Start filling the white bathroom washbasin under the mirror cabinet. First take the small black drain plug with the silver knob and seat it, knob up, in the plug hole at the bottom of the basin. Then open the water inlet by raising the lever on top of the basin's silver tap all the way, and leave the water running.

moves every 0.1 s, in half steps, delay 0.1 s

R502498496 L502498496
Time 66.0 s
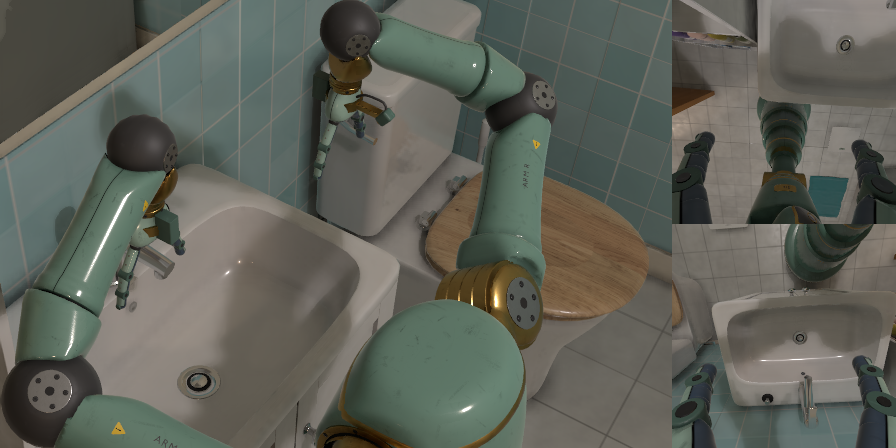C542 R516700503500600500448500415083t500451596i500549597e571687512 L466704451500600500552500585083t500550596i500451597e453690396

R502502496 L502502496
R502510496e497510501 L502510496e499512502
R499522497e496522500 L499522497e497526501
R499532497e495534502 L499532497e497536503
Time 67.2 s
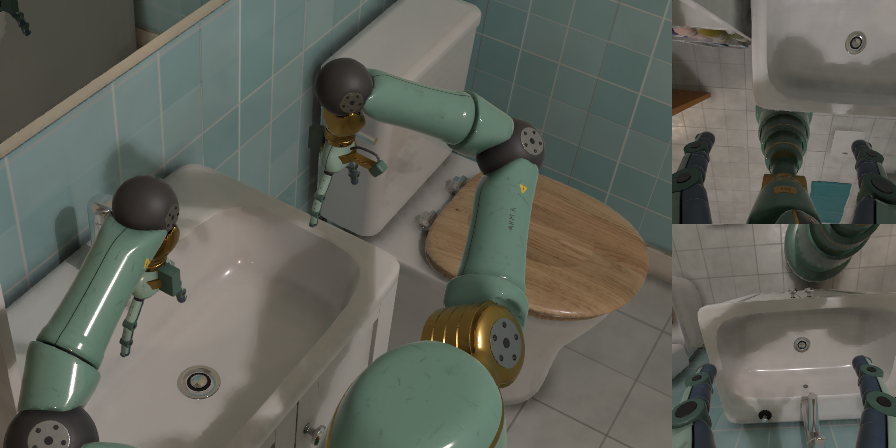C542 R516721503500600500448500415083t500450596i500549597e572705513 L466725451500600500552500585083t500550596i500451597e451708396

R502538496e495538502 L502538496e495542502
R500536496e495538502 L500536496e495540502
R500538496e495538502 L500538496e495542502
R502536496e495538502 L502538496e494542504
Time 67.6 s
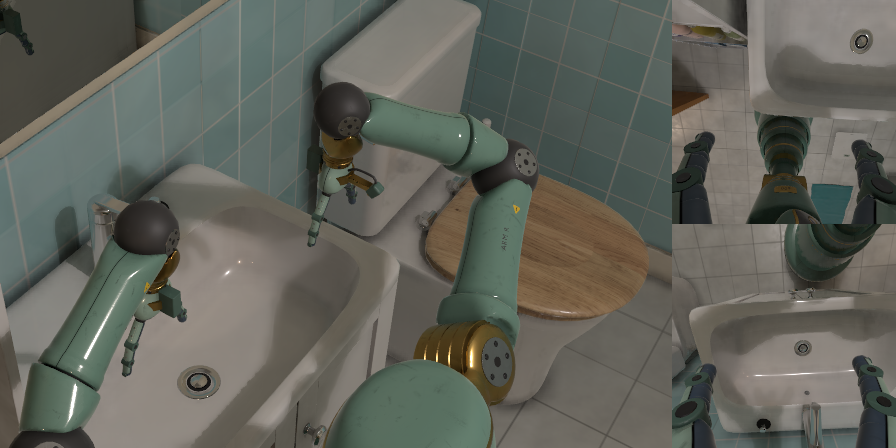C542 R516729503500600500448500415083t500450596i500549597e571713513 L466733451500600500552500585083t500550596i500451597e450717397

R501536498e497538503 L502538496e494540504
R501534498e495536502 L501536498e494538504
R502536496e495536502 L501536498e494538504
R502536496e497536501 L502534496e494538504
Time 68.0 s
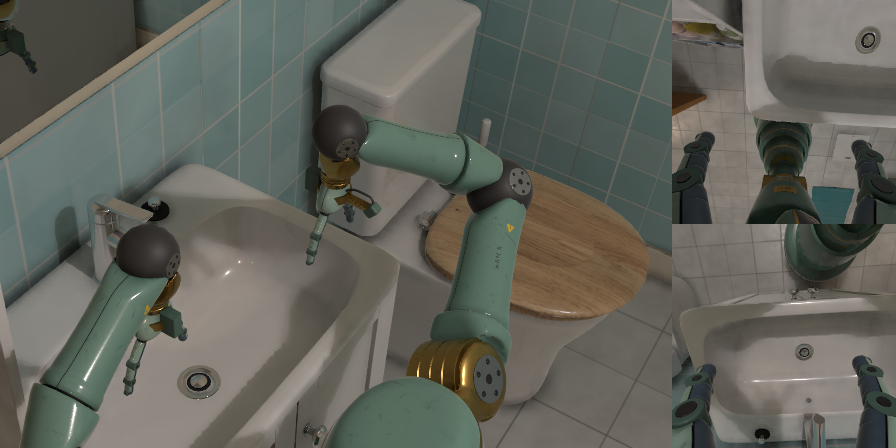C542 R516737503500600500448500415083t500450596i500549597e571722514 L466742451500600500552500585083t500550596i500451597e448725397

R502536496e496536500 L502534496e494540504
R502538496e495540502 L502538496e494542504
R502538496e495540502 L502540496e494542504
R502532496e495538502 L502534496e494540504
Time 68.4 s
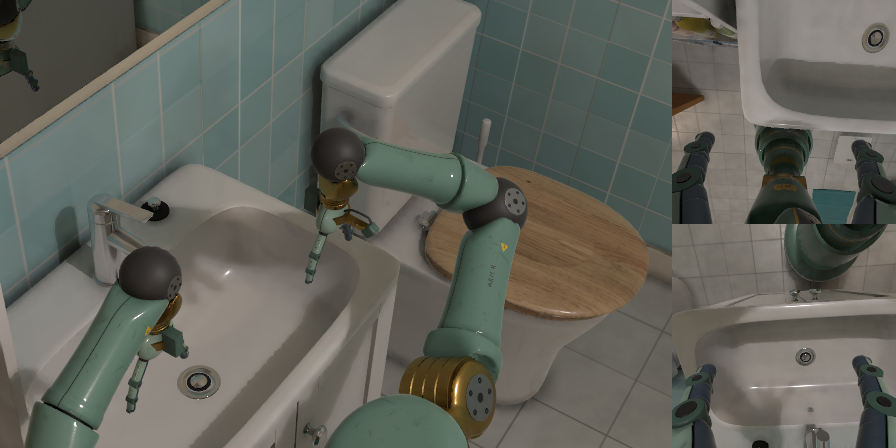C542 R516746503500600500448500415083t500450596i500549597e571730514 L466750451500600500552500585083t500550596i500451597e447734398

R502522496e493532501 L502524496e496532505
R503512497 L503512497e498518504
hold
L502498496
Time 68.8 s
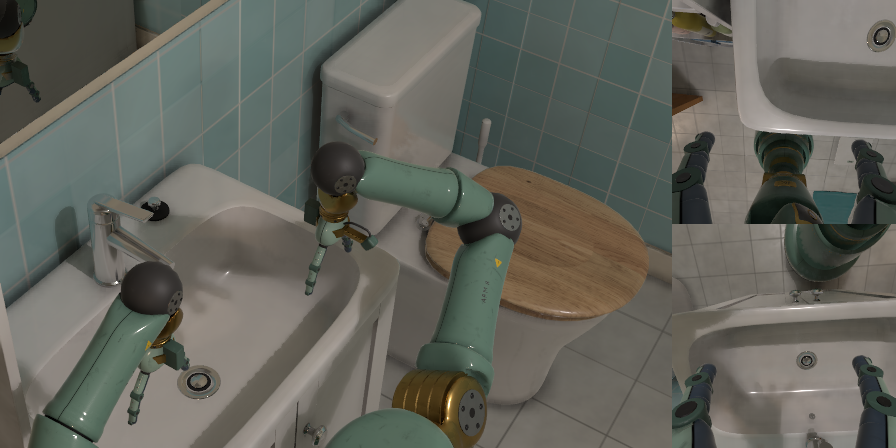C542 R516750503500600500448500415083t500450596i500549597e570737514 L466754451500600500552500585083t500550596i500451597e446740398

R500500496
hold
hold
R486506512505502504500t500507500i500490500
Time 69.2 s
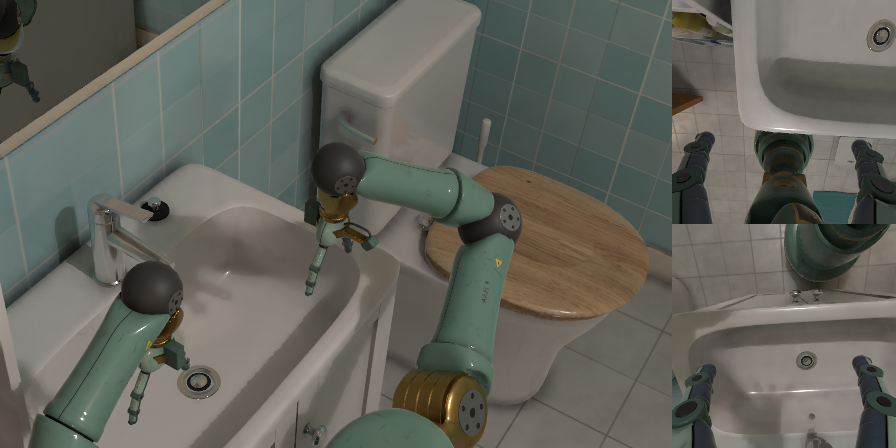C542 R516750502500600500448500415083t500450596i500549597e570737514 L466754451500600500552500585083t500550596i500451597e446740398

R471512527509504510500t500512500i500488500
R460518540512504514500t500511500i500489500
R450522548515506517500t500509499i500490499
R439528559518508520500t500507500i500489500e481500505
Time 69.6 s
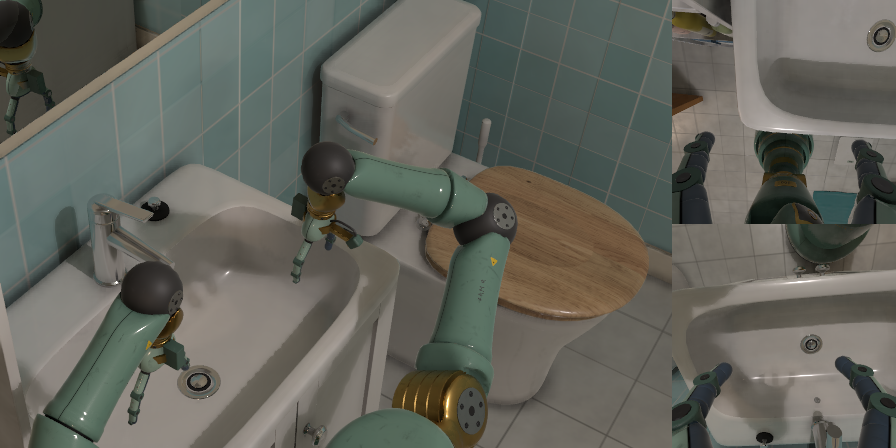C542 R509753510493600506445501416064t500462597i500537597e569738515 L466754451500600500552500585083t500550596i500451597e446740398

R430532568519508523500t500506500i500489500e478502506
R427532571520508526500t500505500i500489500e474502506
R427532571520510526500t500506500i500495500
R428532570520510524500t500507500i500495500
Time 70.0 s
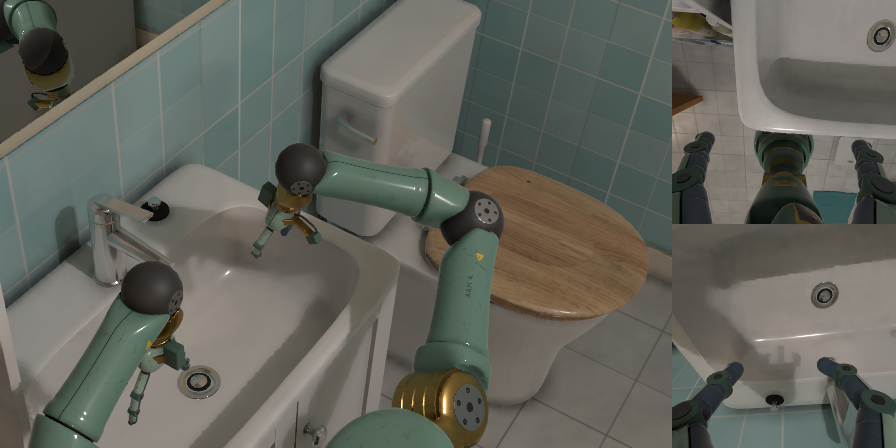C542 R494760525477595520440503420045t500469597i500525597e565739516 L466754451500600500552500585083t500550596i500451597e446740398

R428534570520510524500t500508500
R425534571520508526500t500500499i500492499
R425532571520508526500t500513497i500476492e453506504
R428532570520510524500t500506499i500492498e447504502
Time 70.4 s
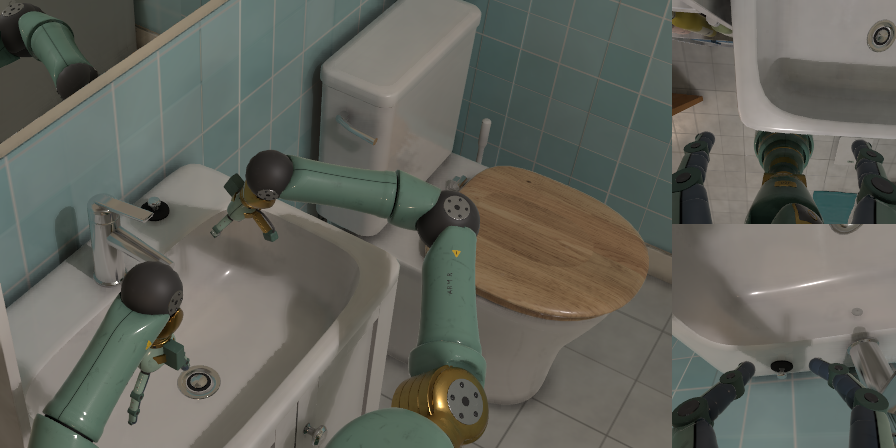C542 R475769543461584537433502425028t500477596i500515596e555741518 L466754451500600500552500585083t500550596i500451597e446740398

R428532570520510524500t500502501i500506501e441510501
R430532568520508524500e437516500
R434530564517508522500
R443526554511506515500
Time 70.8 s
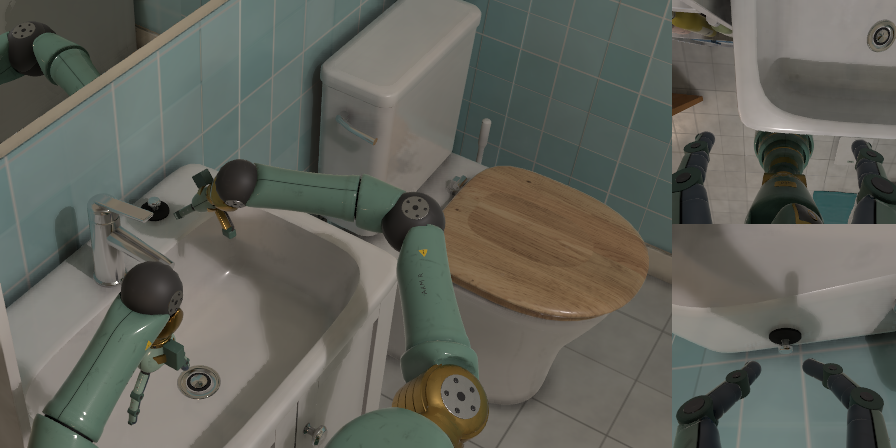C542 R462775557452572550429501430028t500479597i500518596e545742518 L466755451500600500552500585083t500550596i500451597e446740398

R451520545506502507500
R465514533503500503500
R476510522
R489504511
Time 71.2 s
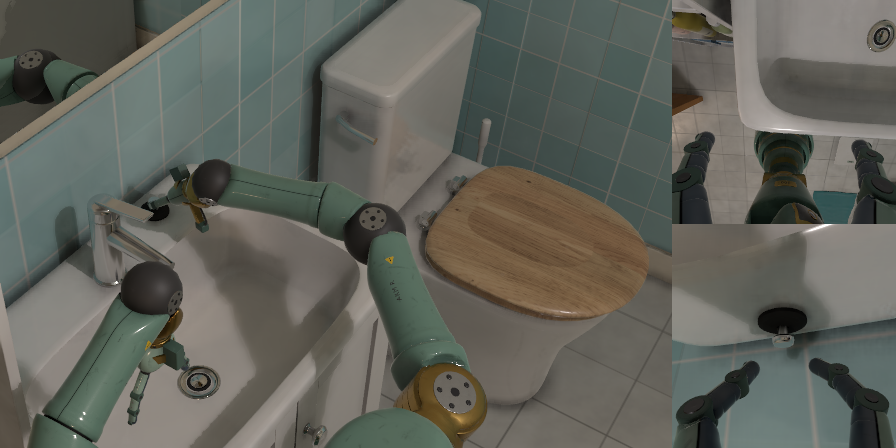C542 R452779566449568553428500431031t500479597i500521597e533747516 L466754451500600500552500585083t500550596i500451597e446740398

hold
hold
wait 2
R502496494
R503496493
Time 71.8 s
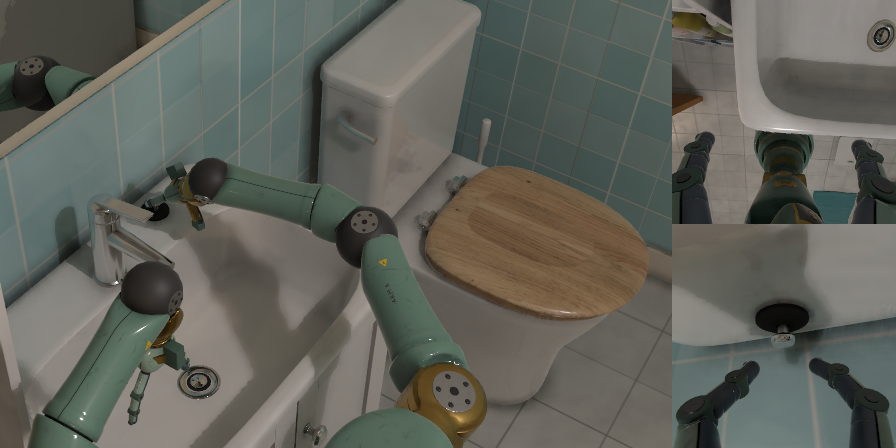C542 R451780567449567553428500431031t500479597i500521597e530748516 L466754451500600500552500585083t500550596i500451597e447740398

hold
hold
hold
R497506501
R491516507
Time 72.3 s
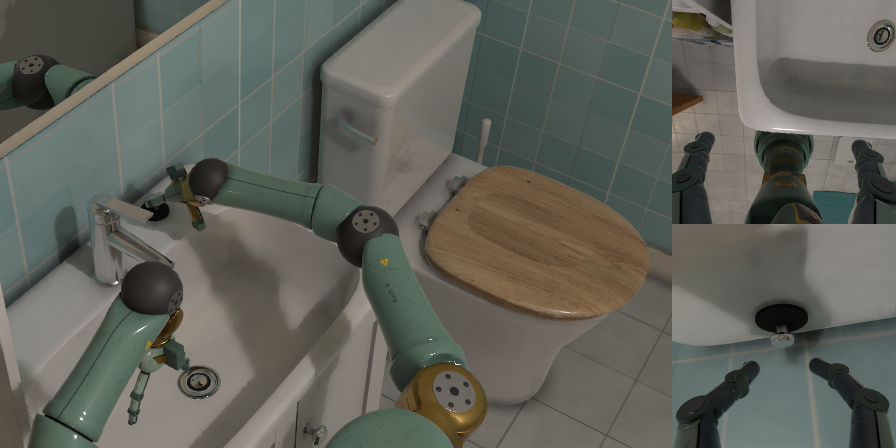C542 R451780567449568553428500431031t500479597i500521597e530748516 L466754451500600500552500585083t500550596i500451597e446740398

R486522512
R488522512
R492518508
R496512505
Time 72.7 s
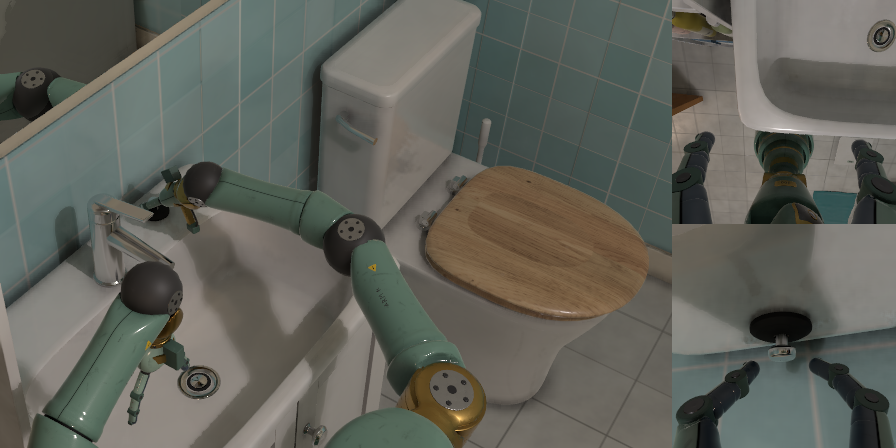C542 R448784570449568553428500431031t500479597i500521597e525751514 L466754451500600500552500585083t500550596i500451597e446740398

hold
hold
hold
R502498494
Rt500506500i500495500
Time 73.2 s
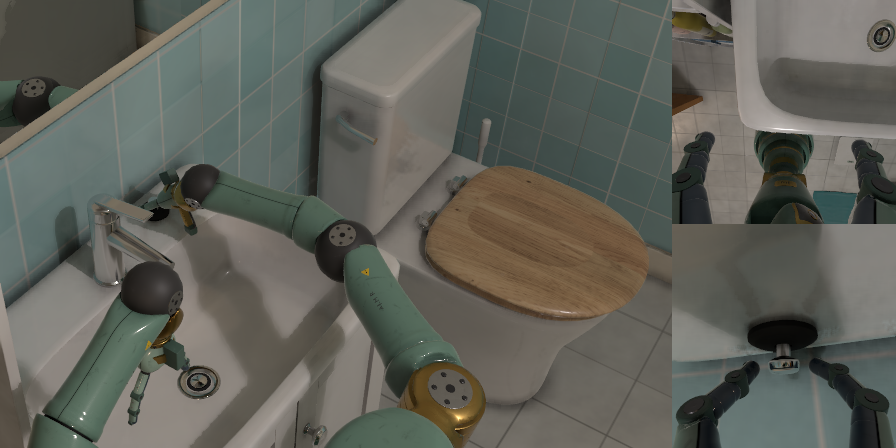C542 R447786571449568553428500431031t500479597i500521597e523753514 L466754451500600500552500585083t500550596i500451597e446740398

hold
Rt500506500i500495500
Rt500506500i500495500
Rt500506500i500495500
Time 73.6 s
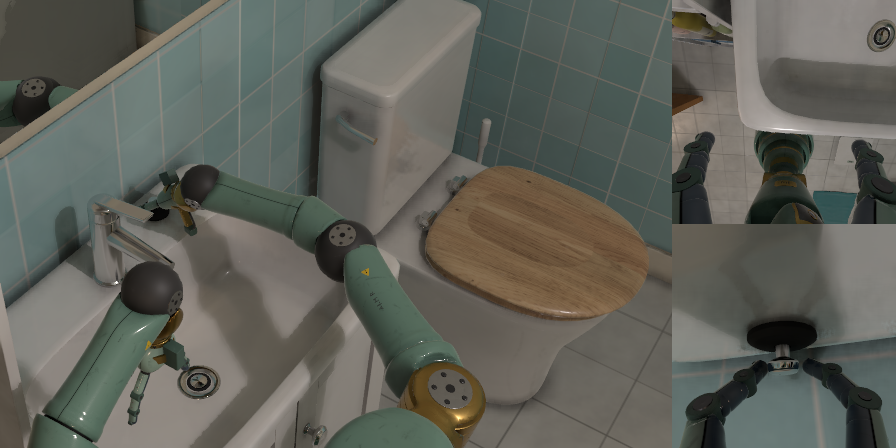C542 R447786571449568553428500431021t500485597i500516597e523753514 L466754451500600500552500585083t500550596i500451597e446740398

Rt500506499i500495500
Rt500505498i500493498
Rt500512494i500482492
Rt500519490i500472484
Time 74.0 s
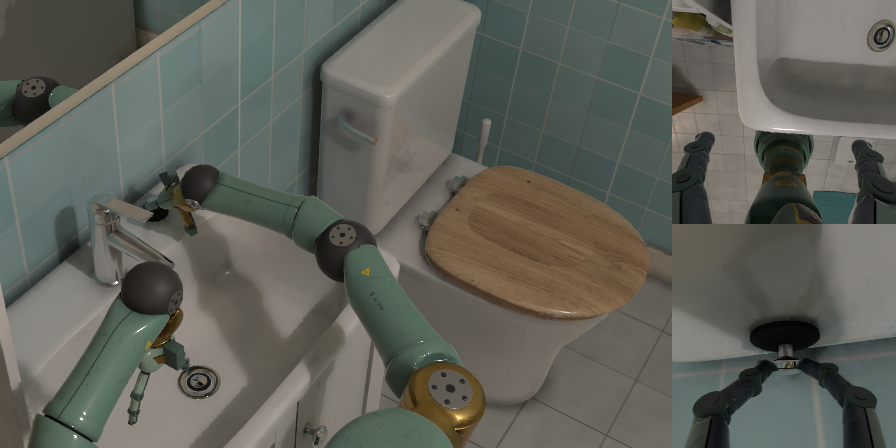C542 R447786571449568553428500431016t500488597i500515597e523753514 L466754451500600500552500585083t500550596i500451597e446740398

Rt500520488i500471482
R502494494t500520488i500471482
R506486492t500520489
R512476488
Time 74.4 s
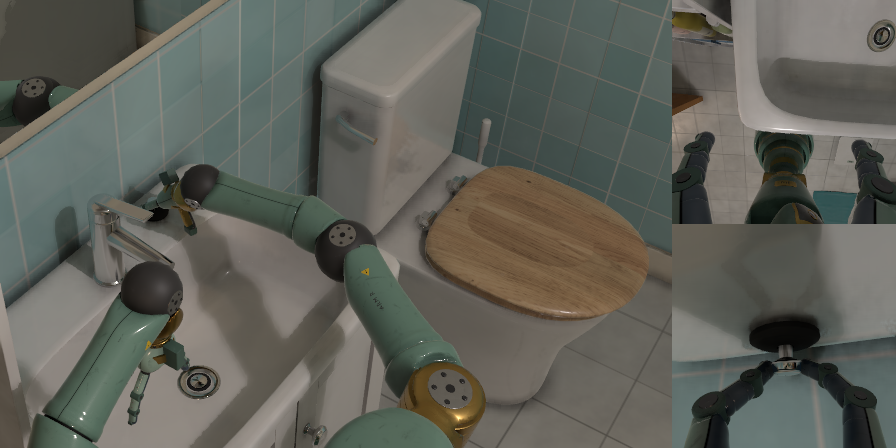C542 R448785571449568553428500431014t500489596i500514596e524752514 L466754451500600500552500585083t500550596i500451597e446740398

R524472473i500471483
R539474458e556468517
R555478441500504500500
R563488427500510500500
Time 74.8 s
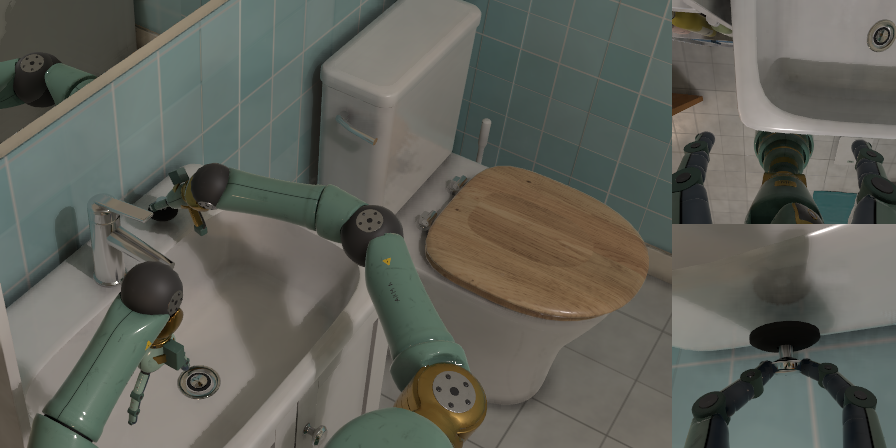C542 R453781565449567554427500431014t500489596i500514596e532748516 L466754451500600500552500585083t500550596i500451597e446740398

R561504415500516500500
R555518406500522500500
R543536401500526500500
R531550400500526500500e489502500
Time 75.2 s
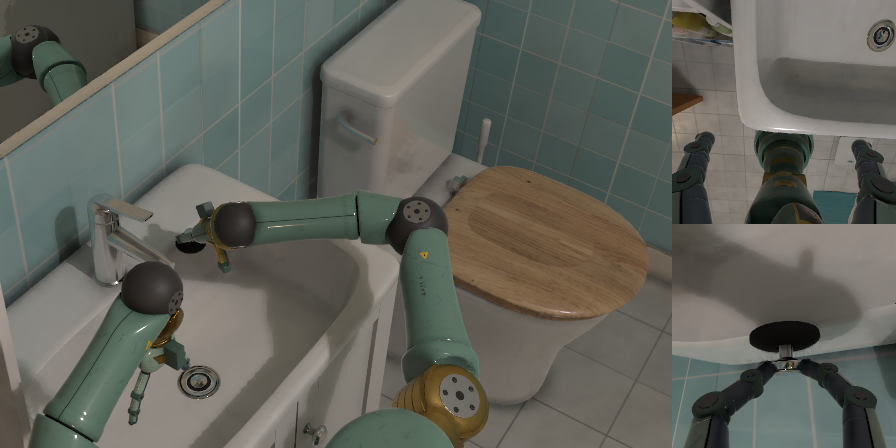C542 R466783547457567560419500442014t500489596i500514596e547745519 L466754451500600500552500585083t500550596i500451597e446740398

R519560404498526499500e460504496
R511566407498526499500e444508494
R507568410500526500500
R507566412500526500500
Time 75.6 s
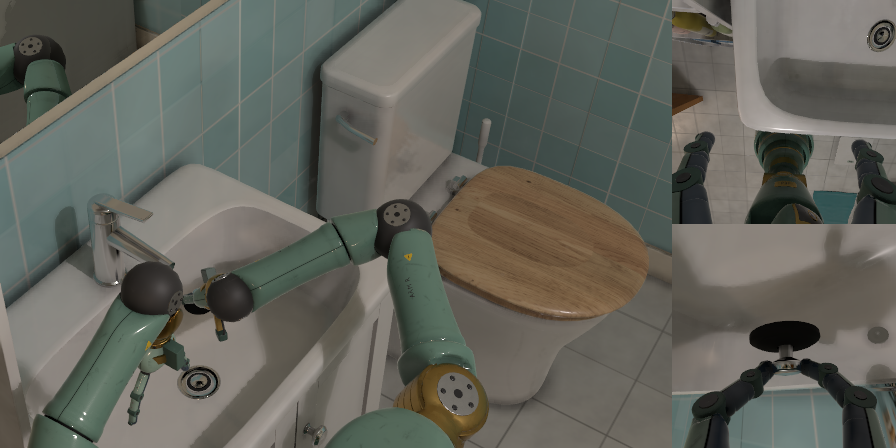C542 R470798525471567568408500460014t500489596i500514596e538747518 L466755451500600500552500585083t500550596i500451597e446740398

R504560422500522500500
R504550434500518500500
R504538450500516500500
R503526462500512500500
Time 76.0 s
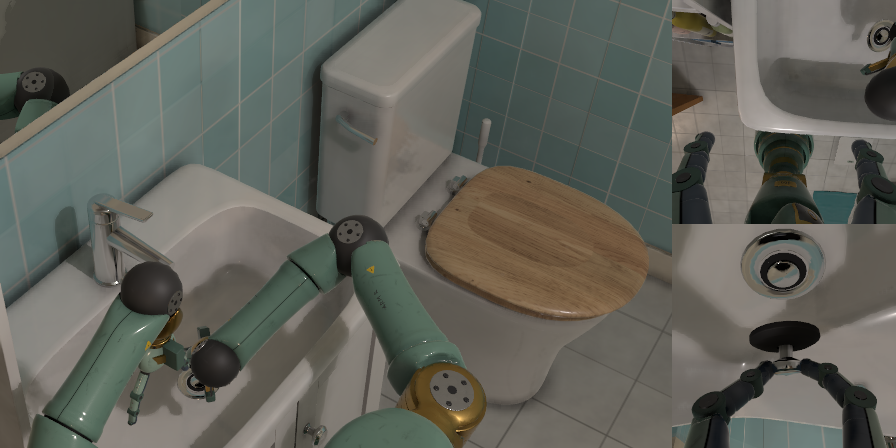C542 R471809512480567571404500473014t500489596i500514596e527752515 L466754451500600500552500585083t500550596i500451597e446740398

R502514479
hold
hold
R503498499
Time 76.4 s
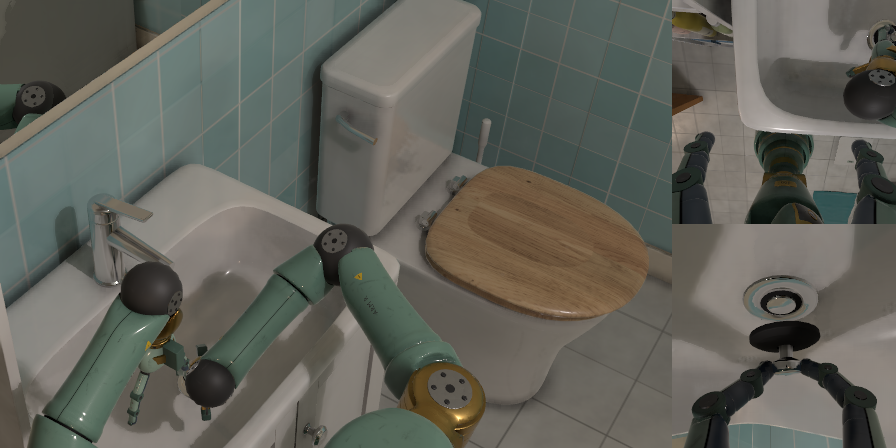C542 R471812508483567572403500476014t500489596i500514596e522754513 L466754451500600500552500585083t500550596i500451597e446740398

R502500501
R500508506
R499518513
R500526515
R501530513
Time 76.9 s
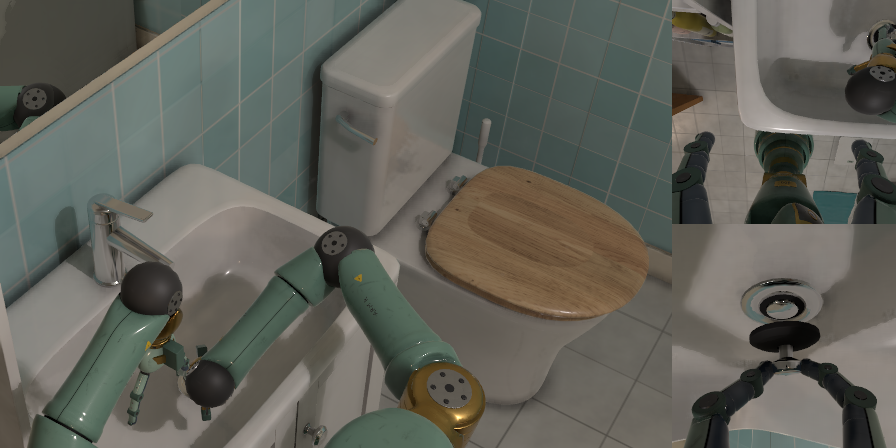C542 R471815510483567572403501476014t500489596i500514596e522756514 L466754451500600500552500585083t500550596i500451597e446740398

R501528507
R501522503e493506497
R500516500t500519490i500471482
R501508498
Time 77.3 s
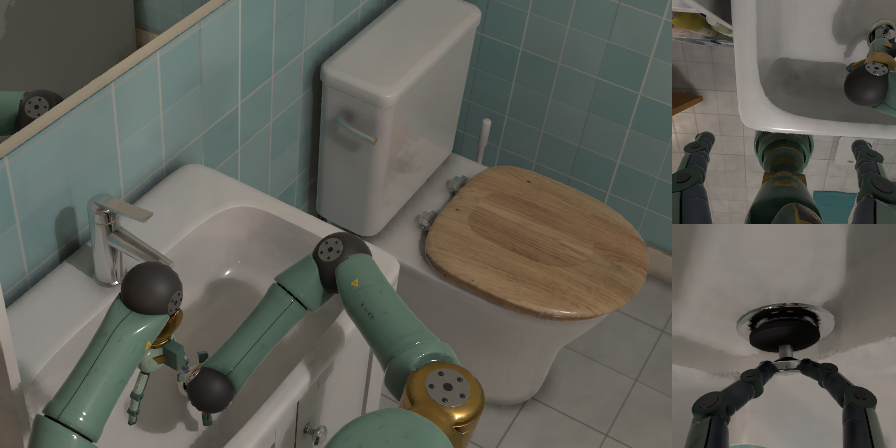C542 R471820512483567572403500476014t500489596i500514596e522759513 L466754451500600500552500585083t500550596i500451597e446740398

R502504496
hold
R501500498
hold
Rt500515493i500476488
Rt500505498i500491497
R501498498t500499500i500501500
Rt500497500i500503500
R503494499t500496500i500505500
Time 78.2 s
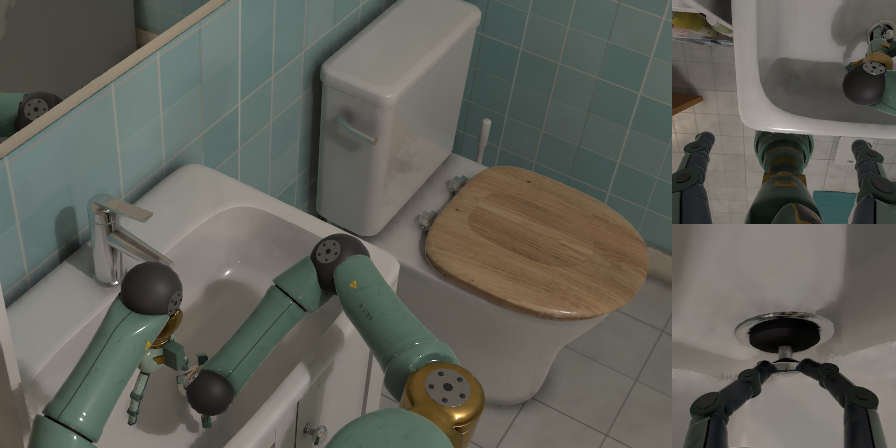C542 R471821512483567572403500476017t500487596i500515597e521759513 L466755451500600500552500585083t500550596i500451597e446740398

R502488494t500492500i500506500
R504480491
R504470486t500496500i500502500
R504460484
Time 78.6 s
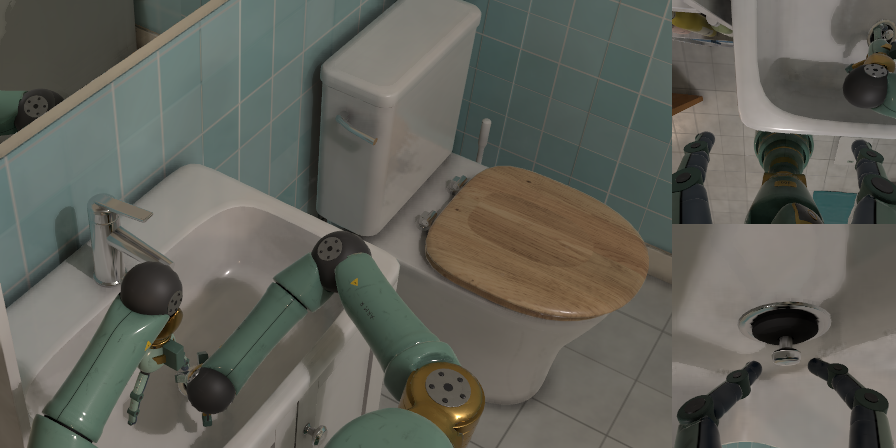C542 R471819511483567572403501476030t500480596i500521597e522758513 L466754451500600500552500585083t500550596i500451597e446740398

R504458484
R504462484
R504476491
hold
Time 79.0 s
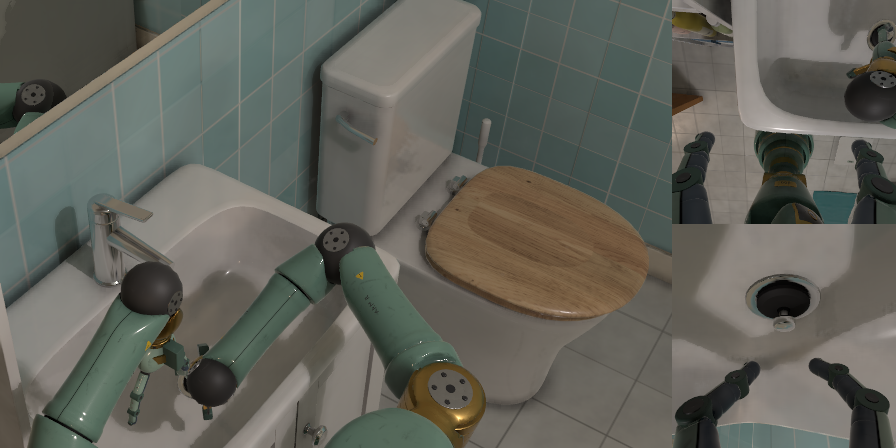C542 R472811508483567572403500476030t500479596i500521597e523754513 L466754451500600500552500585083t500550596i500451597e446740398

R501498498
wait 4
R500498500
hold
hold
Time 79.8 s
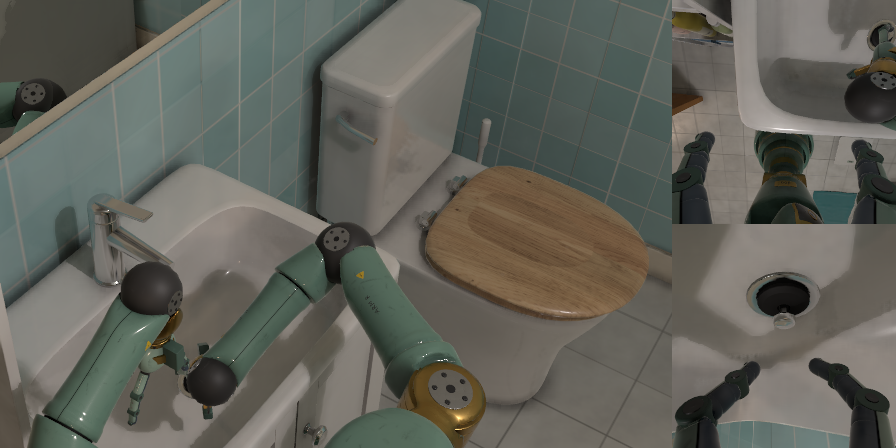C542 R472810508483567572403501476030t500479596i500521597e523754513 L466754451500600500552500585083t500550596i500451597e446740398

hold
R500474496503494503500t500505500i500495500
R496448494507486505500
R492426492510480506500t500505500e517460501
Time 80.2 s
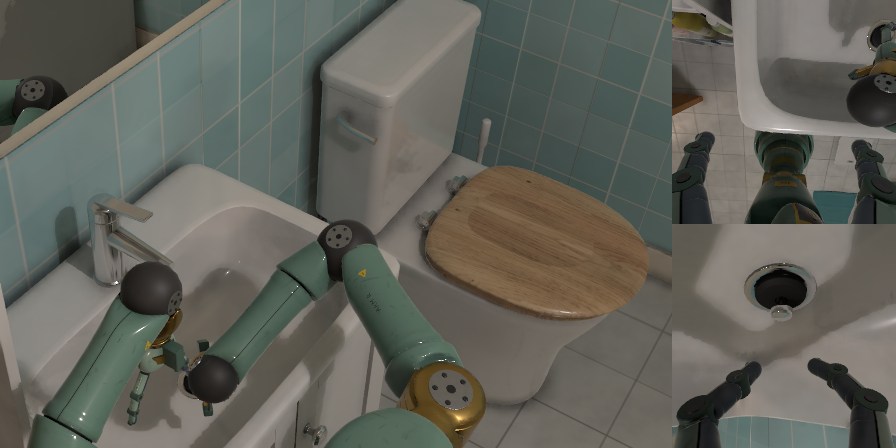C542 R471807508480566572404499473026t500482596i500519597e523753514 L466754451500600500552500585083t500550596i500451597e446740398

R490414492512476507500t500505500i500495500e523450501
R490404494514472508500t500505500i500495500e529450499
R486398496516472509500t500505500
R483398504516472509500t500505500i500495500
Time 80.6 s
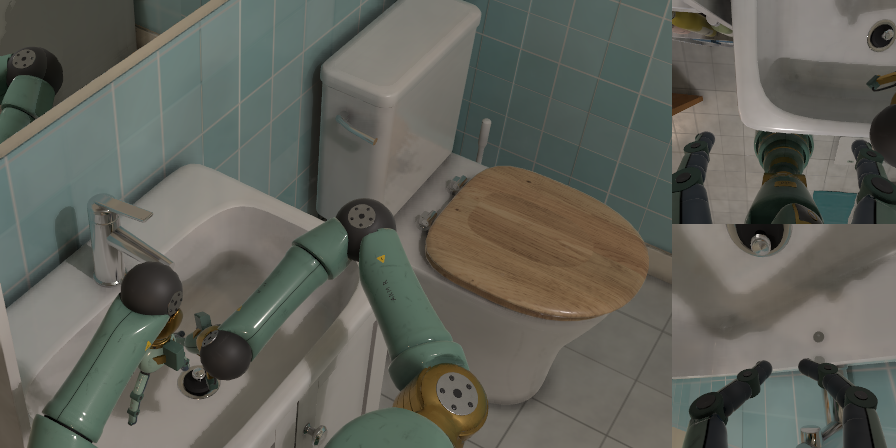C542 R468788507463558573410498456015t500488596i500513597e529743514 L466754451500600500552500585083t500550596i500451597e446740398

R480400511514470508500t500505500i500495500
R473406528514470508500t500505500i500495500
R467416543516472509500t500505500i500495500e543486505
R463432552514476508500t500505500i500495500e532490502
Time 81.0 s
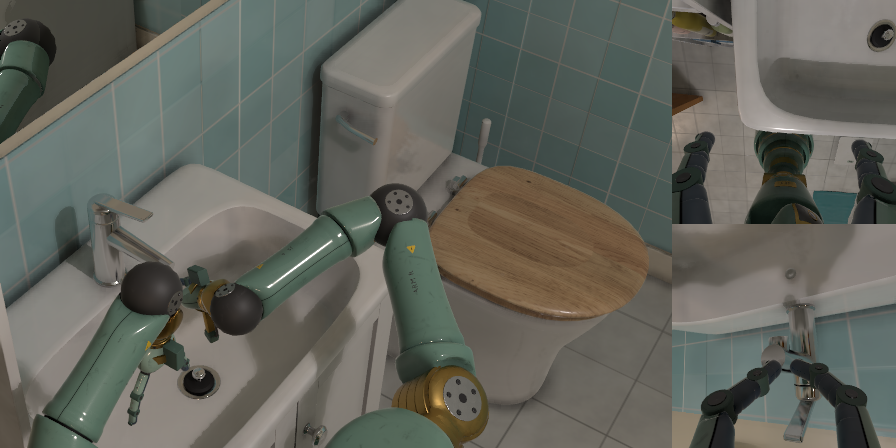C542 R463768511444547568422498437004t500494596i500508597e538736515 L466754451500600500552500585083t500550596i500451597e446740398

R462446556510480506500t500504500i500495500
R461462547507488505500i500495500
R464474535t500505497i500492496
R471484523500498500500t500513493i500482489
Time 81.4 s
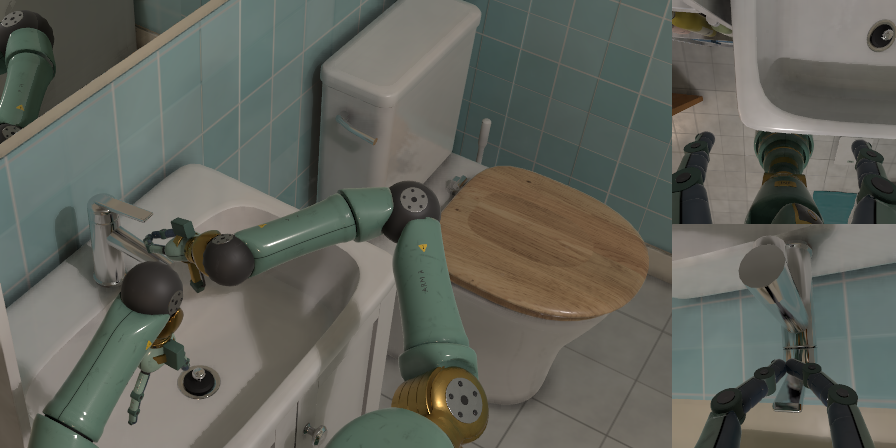C542 R454757522434540564430500428000t500497597i500505598e543735515 L466754451500600500552500585083t500550596i500451597e446740398

R479490513t500519487i500474480
R490494504t500520486i500473478
Ri500473479
hold
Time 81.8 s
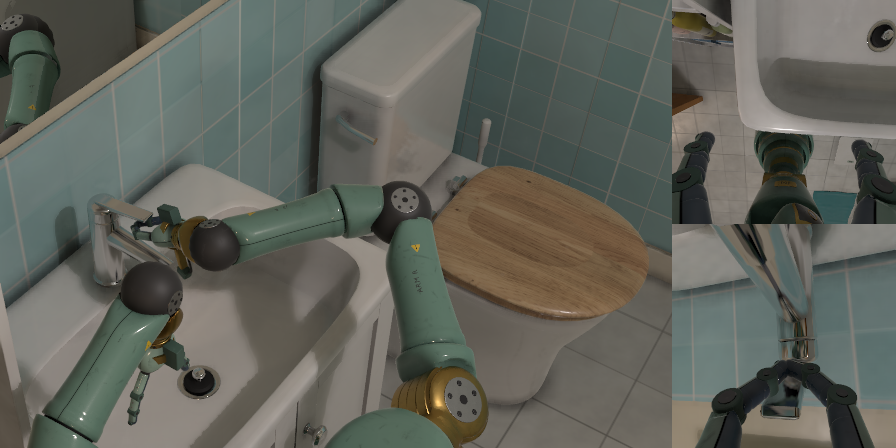C542 R450756525434541563431499428000t500499595i500504597e540735514 L466754451500600500552500585083t500550596i500451597e446740398

hold
R499490497
R496480498t500518487
R496474500
R495472502
R493474501
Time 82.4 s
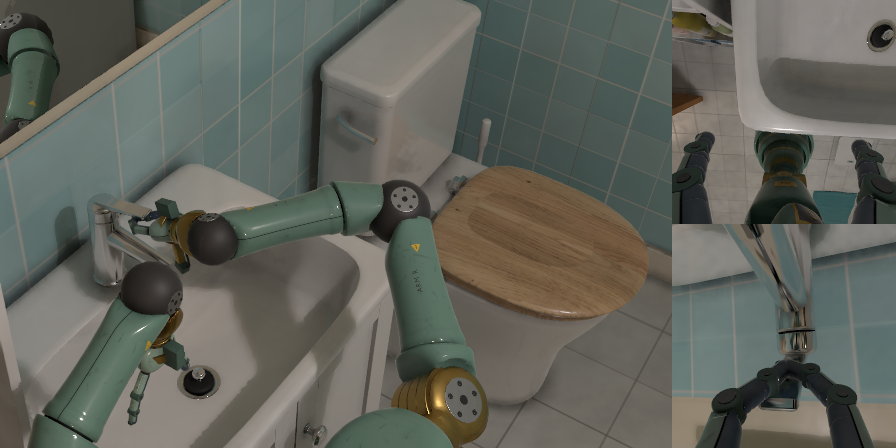C542 R449753525434541563431499428000t500499595i500504597e539734514 L466754451500600500552500585083t500550596i500451597e446740398

R493476501t500513492i500479486
R493480501t500511494i500481489
R495484502t500513492i500479486
R496488500t500515491i500476484
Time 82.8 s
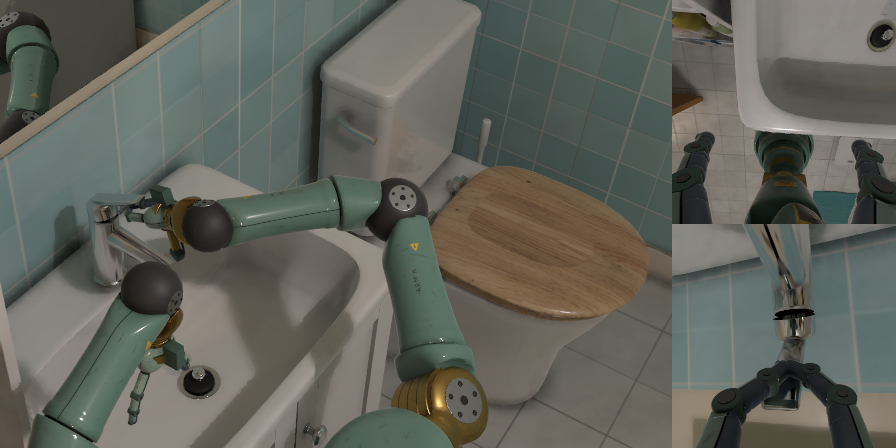C542 R448748526434541563431499428000t500499596i500504597e538732513 L466754451500600500552500585083t500550596i500451597e446740398

R498492499t500517488i500474481
R499494497t500519487i500472478
hold
hold
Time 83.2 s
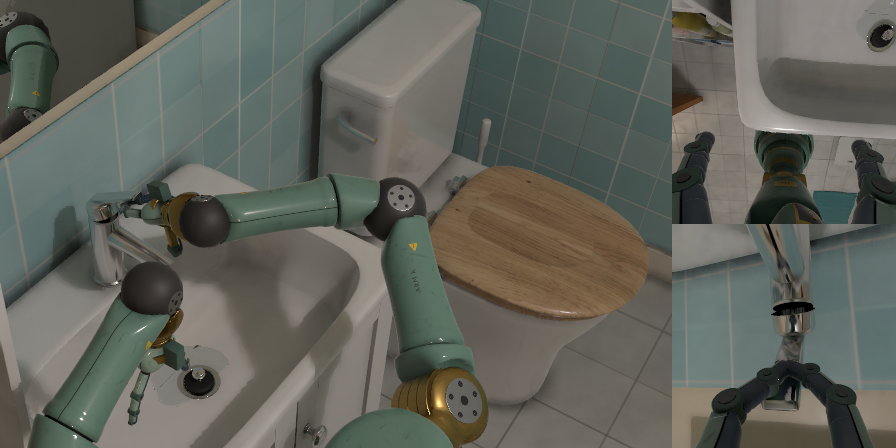C542 R447747527434541563431500428000t500499596i500504597e537732513 L466754451500600500552500585083t500550596i500451597e446740398

hold
hold
hold
R510498491t500517489i500474481
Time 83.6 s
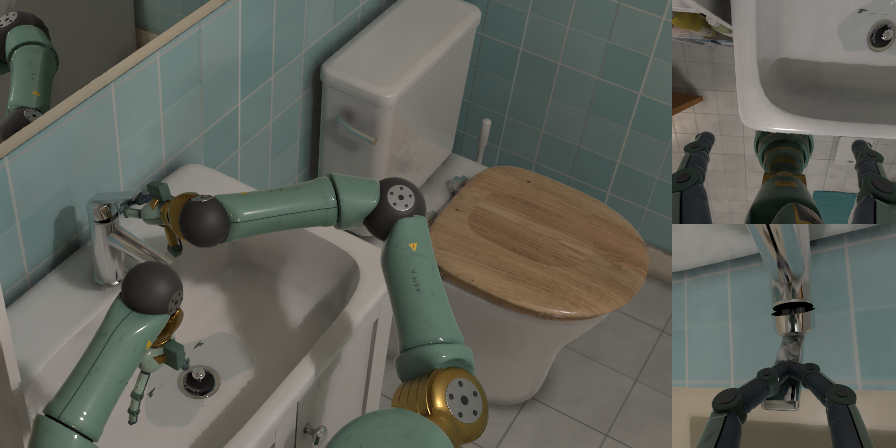C542 R447747527434541563431500428000t500499596i500504597e537732513 L466754451500600500552500585083t500550596i500451597e446740398

R524500484t500500501i500491496e514496502
R538498477t500469506i500524505
R546490472t500453501i500544500
R554478464i500544499
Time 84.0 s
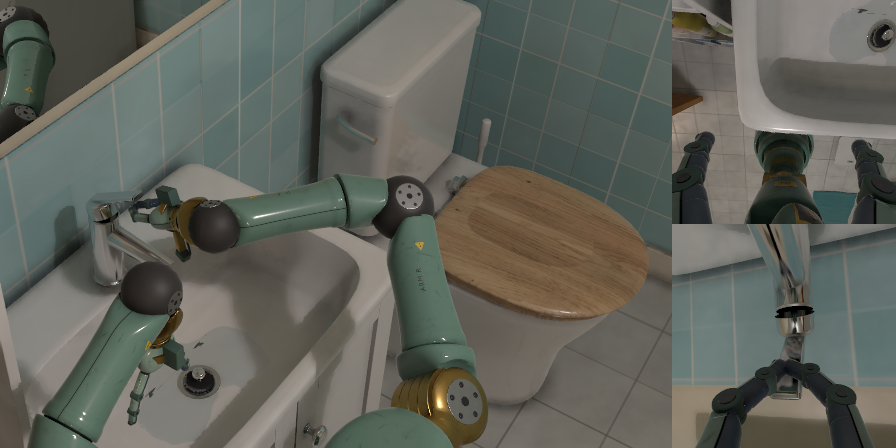C542 R451747524434541563431499428001t500493599i500505598e541731513 L466754451500600500552500585083t500550596i500451597e446740398

R562466461t500475494
R564460460t500491497
R561462463e537486494
R551466465
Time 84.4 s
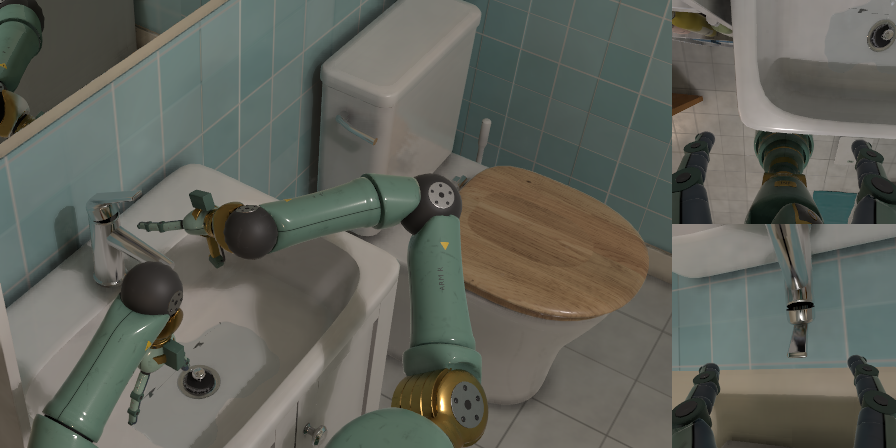C542 R464741517434541563431499428083t500451597i500547597e550730514 L466754451500600500552500585083t500550596i500451597e446740398

R543472470502502501500
R533480479e510506502
R524484484e505510504
hold
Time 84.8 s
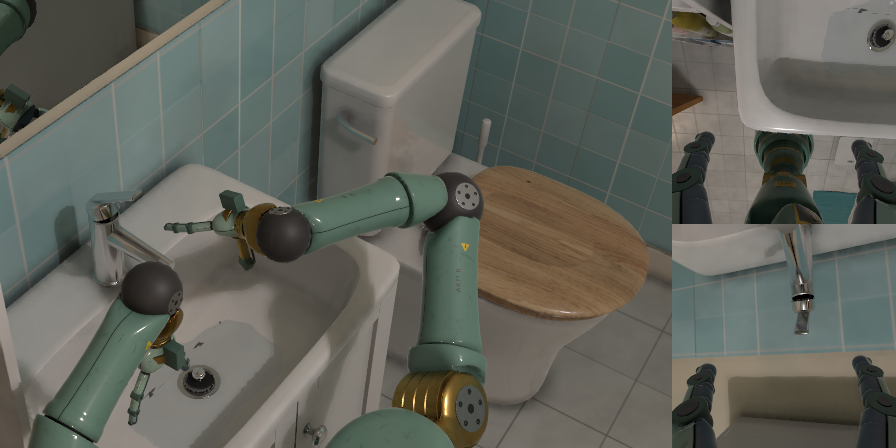C542 R473735511434540564430500428083t500450597i500549597e556729513 L466755451500600500552500585083t500550596i500451597e446740398

R504494495
hold
hold
hold
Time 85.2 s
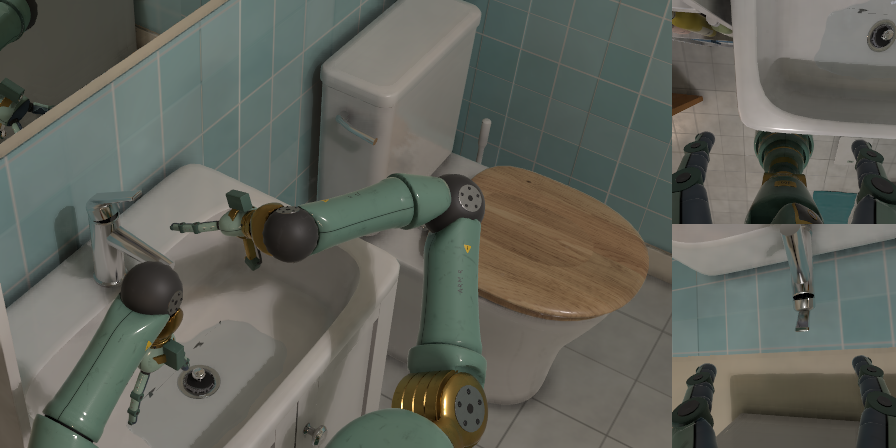C542 R475734510434540564430500428083t500450597i500549597e557729513 L466754451500600500552500585083t500550596i500451597e446740398

hold
hold
hold
hold
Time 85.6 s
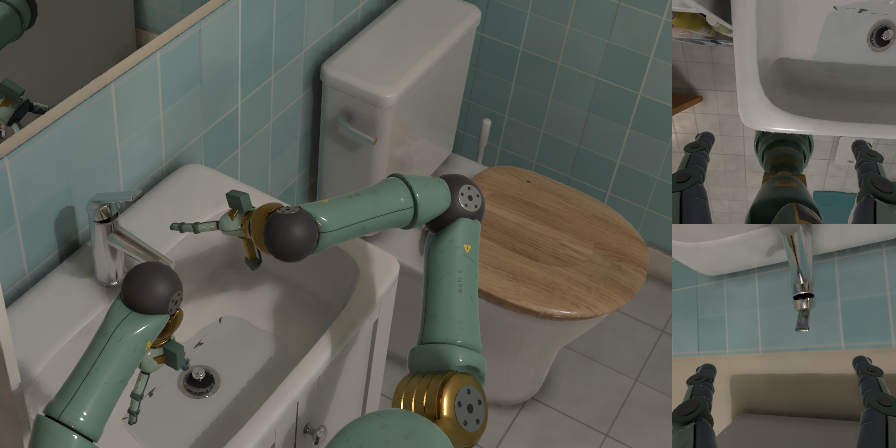C542 R475734510434540564430500428083t500450597i500549597e557729513 L466754451500600500552500585083t500550596i500451597e446740398

hold
hold
hold
hold
